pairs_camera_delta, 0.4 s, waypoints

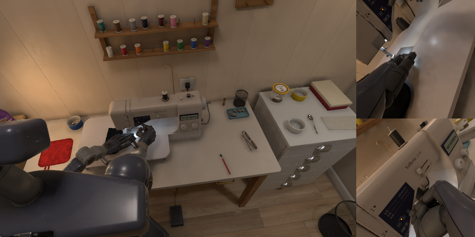R -187 38 1045, -46 -49 74, 88 -39 29, 0, tips 21 44 80, 17 47 124, 6 43 75, -10 40 66, -23 39 60. L -327 191 1108, 8 50 86, -51 77 -39, 30, tips 56 -104 74, 27 -144 96, 4 -155 100, -18 -145 98, -40 -122 86. Base. Camera 1749, -4 -64 -77

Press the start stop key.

R: position x=+0 y=+0 z=+0 rotation rx=-0.1 ry=+0.1 rz=+0.0 thumb thumb_x=+0 thumb_y=+0 thumb_z=+0 index index_x=+0 index_y=+1 index_z=+1 middle middle_x=+0 middle_y=+0 middle_z=+1 ring ring_x=+0 ring_y=+0 ring_z=+0 little little_x=+0 little_y=+0 little_z=+0 | L: position x=+0 y=+7 z=+2 rotation rx=-0.4 ry=-0.2 rz=+0.1 grip=-1 thumb thumb_x=+0 thumb_y=+0 thumb_z=+0 index index_x=+0 index_y=+1 index_z=+1 middle middle_x=+0 middle_y=+2 middle_z=+2 ring ring_x=-1 ring_y=+0 ring_z=+0 little little_x=+0 little_y=+1 little_z=+1 | base forward=+0 left=+0 turn_left=+0.0
